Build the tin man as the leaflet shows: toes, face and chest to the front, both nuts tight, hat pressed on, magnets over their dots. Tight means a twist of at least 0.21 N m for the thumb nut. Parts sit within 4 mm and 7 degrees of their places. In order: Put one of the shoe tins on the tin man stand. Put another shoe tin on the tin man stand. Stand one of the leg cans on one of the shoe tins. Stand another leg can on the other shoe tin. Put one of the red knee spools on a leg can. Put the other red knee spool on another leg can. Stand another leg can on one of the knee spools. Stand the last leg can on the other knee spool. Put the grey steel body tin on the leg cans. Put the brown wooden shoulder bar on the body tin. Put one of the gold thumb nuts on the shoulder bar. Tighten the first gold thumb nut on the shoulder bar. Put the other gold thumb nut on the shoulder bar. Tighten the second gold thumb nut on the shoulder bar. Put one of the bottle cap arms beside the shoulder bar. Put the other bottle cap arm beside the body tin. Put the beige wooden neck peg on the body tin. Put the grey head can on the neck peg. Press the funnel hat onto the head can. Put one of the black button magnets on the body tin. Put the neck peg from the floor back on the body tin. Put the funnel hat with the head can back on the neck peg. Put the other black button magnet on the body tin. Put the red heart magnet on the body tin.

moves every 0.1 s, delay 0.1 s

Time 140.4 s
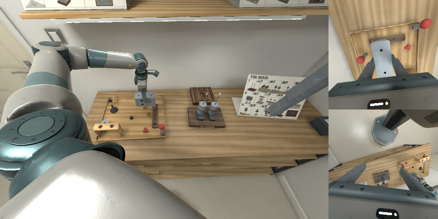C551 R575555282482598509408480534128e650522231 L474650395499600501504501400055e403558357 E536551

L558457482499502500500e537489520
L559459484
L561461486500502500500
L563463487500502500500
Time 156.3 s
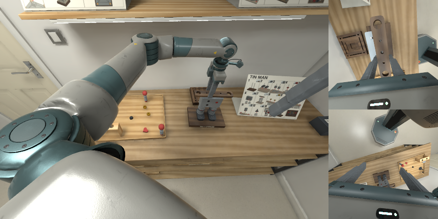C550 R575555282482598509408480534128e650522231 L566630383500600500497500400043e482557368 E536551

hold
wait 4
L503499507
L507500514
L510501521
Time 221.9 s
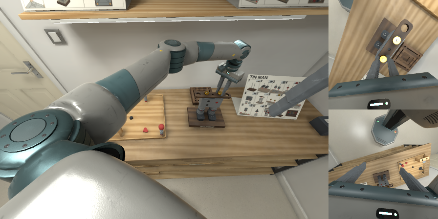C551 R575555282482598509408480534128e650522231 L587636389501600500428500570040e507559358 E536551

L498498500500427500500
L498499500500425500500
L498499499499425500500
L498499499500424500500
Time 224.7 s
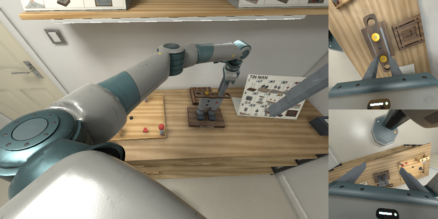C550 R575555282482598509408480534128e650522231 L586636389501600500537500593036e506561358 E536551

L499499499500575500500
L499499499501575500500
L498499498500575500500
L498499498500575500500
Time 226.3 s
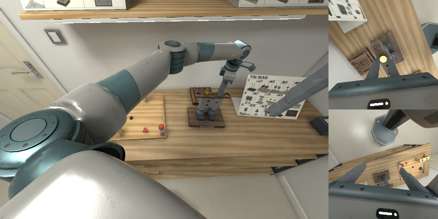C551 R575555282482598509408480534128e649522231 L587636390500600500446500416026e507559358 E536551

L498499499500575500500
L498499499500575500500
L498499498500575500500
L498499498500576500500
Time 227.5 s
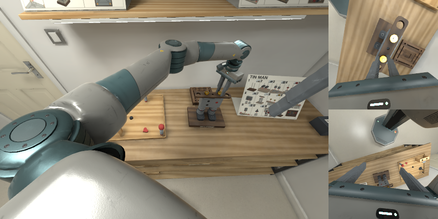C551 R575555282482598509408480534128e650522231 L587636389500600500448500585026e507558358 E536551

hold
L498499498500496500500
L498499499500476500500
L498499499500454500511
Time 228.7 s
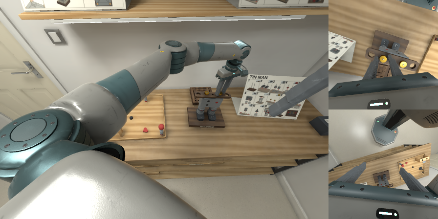C550 R575555282482598509408480534128e650522231 L587636390500600500418500443037e507559358 E536551

L498499499500424500500
L498499499501424500500
L499499499501424500500
L499499499501425500500
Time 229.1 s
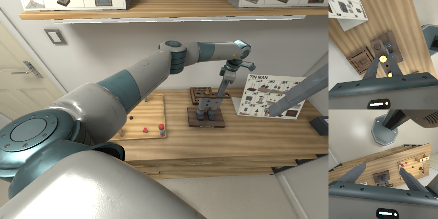C550 R575555282482598509408480534128e650522231 L587636390499600500488500401037e507559358 E536551

L499499499500425499500
L498499499500425499500
L498499500500424499500
L498499500500424500500
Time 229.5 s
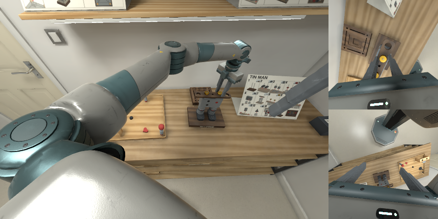C550 R575555282482598509408480534128e650522231 L586636390500600500566500425037e507560358 E536551

L498499500500424500500
L499499499500425500500
L499499498500425500500
L499499498500425500500e506506496
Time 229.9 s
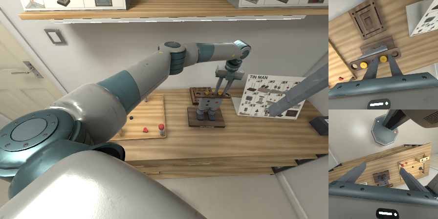C550 R575555282482598509408480534128e650522231 L586636390500600500600500499037e507560358 E536551

L498499499500424500500
L498499499500424500500
L498499499500424500500
L498499499500425500500
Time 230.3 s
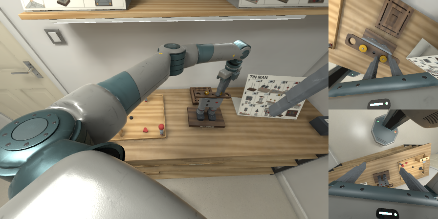C550 R575555282482598509408480534128e650522231 L586636390500600500567500574037e507562358 E536551

L499499499500426500500
L499499499500458500500
L499499499500503500487
L498499498500544500500
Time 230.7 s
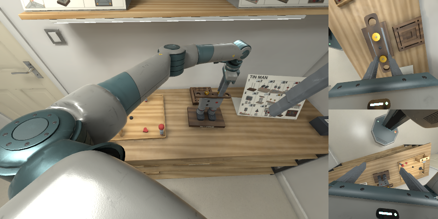C550 R575555282482598509408480534128e650522231 L586636390500600500520500598034e507562358 E536551

L498499499500566500500
L498499499500573500500
L498499499500575500500
L498499499500575500496
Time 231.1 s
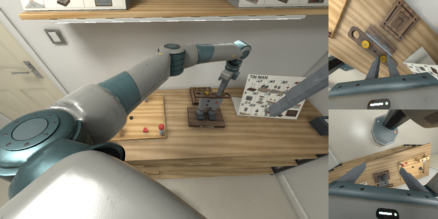C550 R575555282482598509408480534128e650522231 L586636390500600500581500558026e507561358 E536551

L498498499500576500500
L498498499500576500500
L498499499500576500500
L498499499500575500500
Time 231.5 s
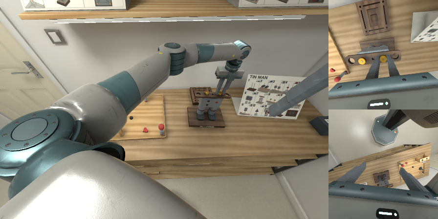C551 R575555282482598509408480534128e649521231 L586636390500600500598500478026e507561358 E536551

L498499499500575500500
L498499499500575500500
L498499499500576500500
L498499499500576500500
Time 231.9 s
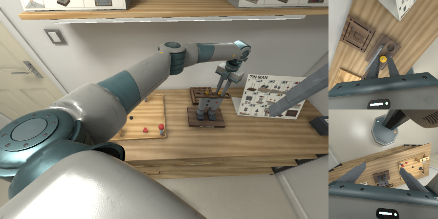C550 R575555282482598509408480534128e649521231 L586636390500600500549500413026e507560358 E536551

L498498499500576500500
L498498499500576500500
L498499499500576500500
L498499499500575500500
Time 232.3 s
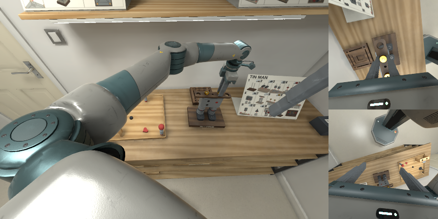C551 R575555282482598509408480534128e649521231 L587636390500600500468500405026e507560358 E536551

L498499499500575500500
L498499499500575500500
L498499499500576500500
L498499499500576500500
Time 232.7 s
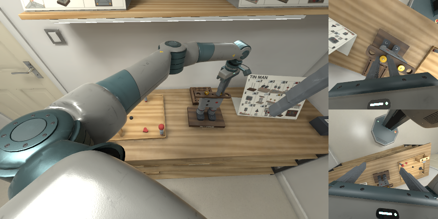C550 R575555282482598509408480534128e649521231 L587636390500600500408500460026e507559358 E536551

L498499499500576500500
L498499499500575500500
L498499499500575500500
L498499499500575500500
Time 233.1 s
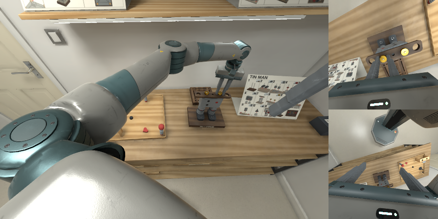C550 R575555282482598509408480534128e649522231 L587636390500600500409500542026e507559358 E536551

L498499499500555500500
L498499499500511500500
L498499499500468500515
L498499499500440500510
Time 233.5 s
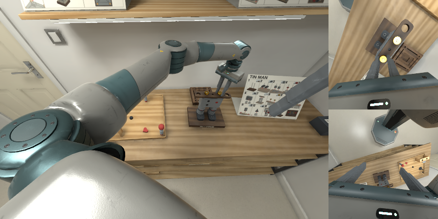C550 R575555282482598509408480534128e650522231 L587636390500600500426500567028e507559358 E536551

L499499499500429500500
L499499499500426500500
L499499499500425500500
L499499499500424500500
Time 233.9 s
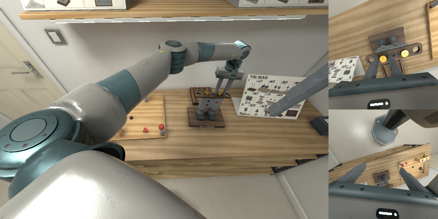C550 R575555282482598509408480534128e650522231 L587636390500600500400500494036e507559358 E536551

L499499498500424499500
L498499498500424499500
L498499499500425500500
L498499499500425500500
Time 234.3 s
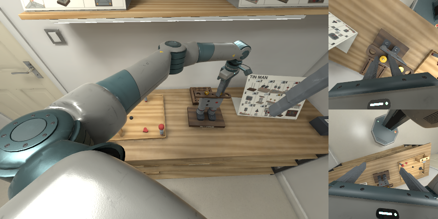C550 R575555282482598509408480534128e650522231 L587636390500600500438500421036e507559358 E536551

L498499500500425500500
L498499499500425500500
L498499499500425500500
L498499499500425500500
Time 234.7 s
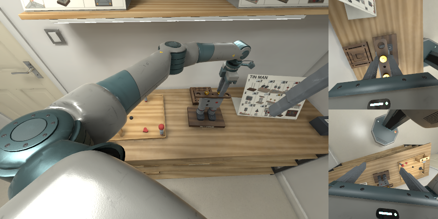C550 R575555282482598509408480534128e650522231 L586636391500600500517500401036e507560358 E536551

L499499499500425500500
L499499499500439500500
L499499499500461500500
hold
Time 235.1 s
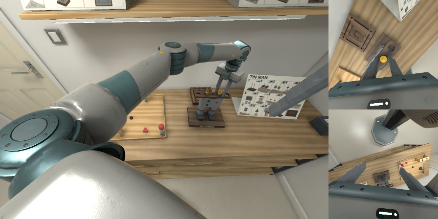C550 R575555282482598509408480534128e650522231 L586636390500600499577500436036e507560358 E536551

hold
hold
hold
L499498499501523500500
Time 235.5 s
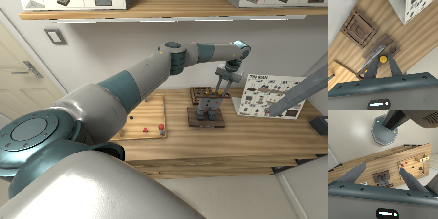C550 R575555282482598509408480534128e650522231 L586636390500600499580500440036e507560358 E536551

L499498499501547500487
L499498499500566500500
L498499499500573500500
L498499499500575500500
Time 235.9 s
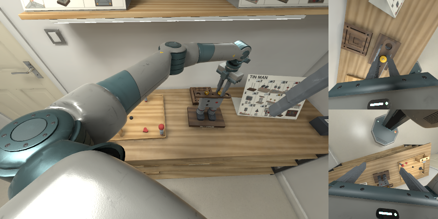C550 R575555282482598509408480534128e650522231 L586636391499600500533500406026e507560358 E536551

L498499499500575500500
L498499499500575500496
L498499499500575500500
L498499499500575500500
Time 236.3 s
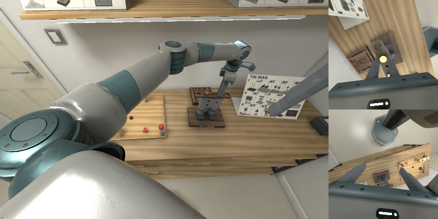C550 R575555282482598509408480534128e650522231 L587636390500600501453500412026e507559358 E536551

L498499499500576500500
L498499499500576500500
L498499499500576500500
L498499499500575500500
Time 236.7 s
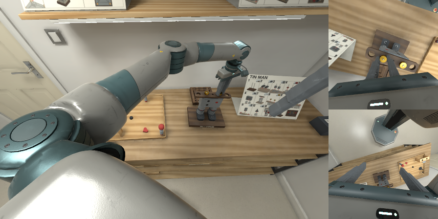C550 R575555282482598509408480534128e650522231 L587636390500600501403500477026e507559358 E536551

L498499499500575500500
L498499499500575500500
L498499499500575500500
L498499499500562500500
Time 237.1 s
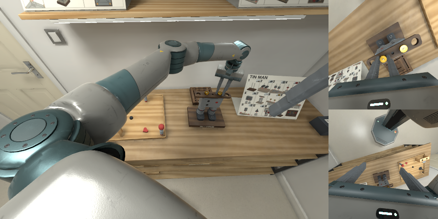C550 R575555282482598509408480534128e649522231 L587636390501600500417500556026e507559358 E536551

L498499499500521500500
L498499499500477500515
L498499499500446500511
L498499499500432500500
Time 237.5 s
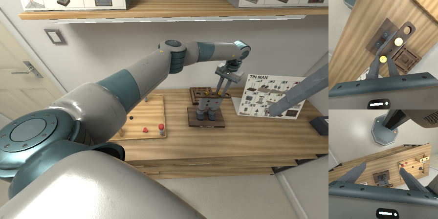C550 R575555282482598509408480534128e650522231 L587636390500600500418500557037e507559358 E536551

L499499499500428500500
L499499499500427500500
L499499499500427500500
L499499499500427500500
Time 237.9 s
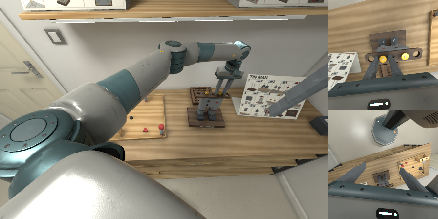C550 R575555282482598509408480534128e650522231 L587636390500600500402500480037e507559358 E536551

L499498498500427500500
L499498498500427500500
L498498498500427499500
L498499499500427499500
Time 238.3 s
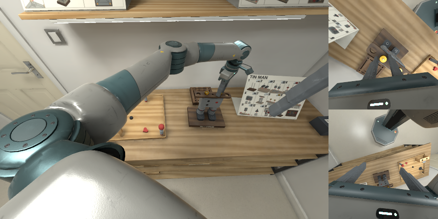C550 R575555282482598509408480534128e650522231 L587636390499600500447500415037e507559358 E536551

L498499500500427500500
L498499500500427500500
L498499499500427500500
L498499498500440500500
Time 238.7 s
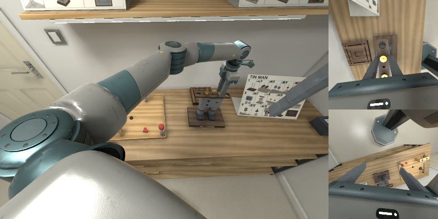C550 R575555282482598509408480534128e650522231 L586636391500600500525500403037e507560358 E536551

L498499499500479500500
L498499499500521500479
L499499499500552500500
L499499499501565500500
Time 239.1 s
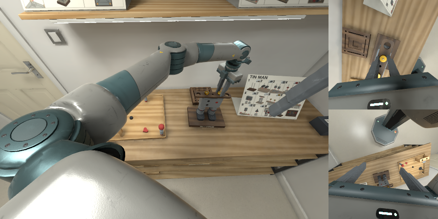C550 R575555282482598509408480534128e650522231 L586636390500600500526500404027e507560358 E536551

L499499499501568500500
L499499499500566500500
L499499499500556500500
L499499498500546500500
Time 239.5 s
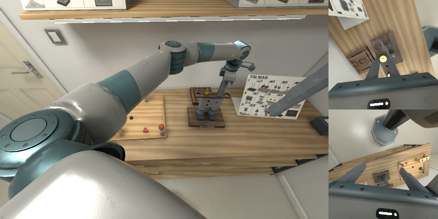C551 R575555282482598509408480534128e650522231 L587636391500600500456500410027e507559358 E536551

L499499498500539500500
L499499498500536500500
L499499498500535500500
L499499498500534500500
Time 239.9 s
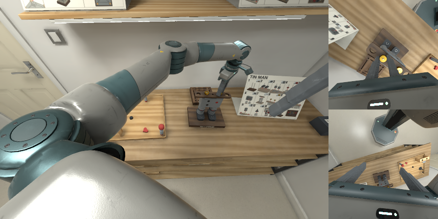C551 R575555282482598509408480534128e650522231 L587636390500600500423500436027e507559358 E536551

L499499498500534500500
L499499498500534500500
L499499498500534500500
L498499498500532500500
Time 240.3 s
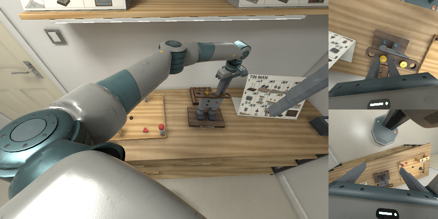C551 R575555282482598509408480534128e650521231 L587636390500600501405500469027e507559358 E536551

L498499498500526500500
L498499498500519500500
L498499498500515500500
L498499498500512500500
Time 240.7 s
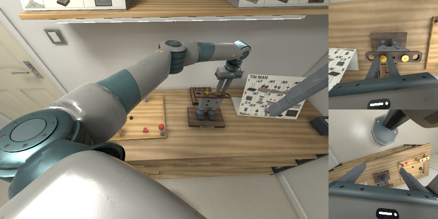C551 R575555282482598509408480534128e649521231 L587636390500600501400500494027e507559358 E536551

L498499499500497500500
hold
hold
hold
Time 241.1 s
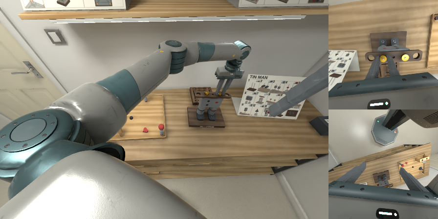C551 R575555282482598509408480534128e650521231 L587636390500600501400500493027e507559358 E536551

hold
L498499499500505500500
L498499498500511500500
L498499498500512500500
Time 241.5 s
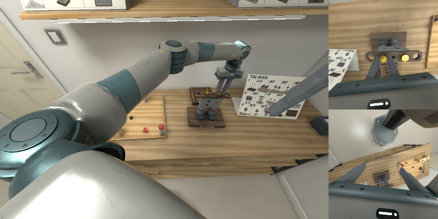C550 R575555282482598509408480534128e649521231 L587636390500600501400500496027e507559358 E536551

hold
hold
hold
hold
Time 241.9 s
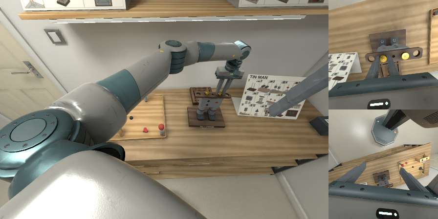C551 R575555282482598509408480534128e649521231 L587636390500600501400500502027e507559358 E536551

L498499499500508500500
L499499499500513500500
L499499499500513500500
hold
L499499499500504500500
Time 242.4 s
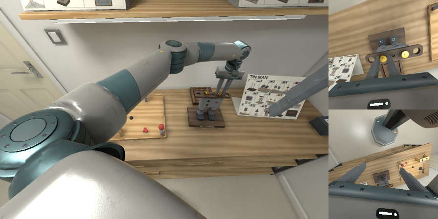C550 R575555282482598509408480534128e650521231 L587636390500600501401500513027e508559358 E536551

hold
hold
hold
L499499499500501500515
L499499499500501500511
